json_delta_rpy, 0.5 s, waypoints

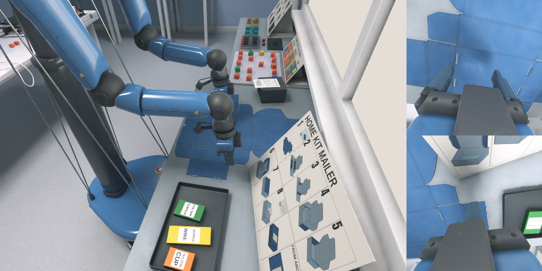R 544 -197 64, 15 0 -99, 0 -100 0, 0. L 494 99 58, 17 0 -99, 0 -100 0, 90. Base. Camera 584 -739 675, -17 72 -67, 98 19 -4

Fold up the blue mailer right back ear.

{"right": {"position": {"x": 18.3, "y": 30.6, "z": -9.4}, "rotation": {"roll": 0.3, "pitch": -0.9, "yaw": 0.0}}, "left": {"position": {"x": 0.2, "y": 0.4, "z": 0.0}}, "base": {"forward": -0.1, "left": 0.0, "turn_left": 0.0}}
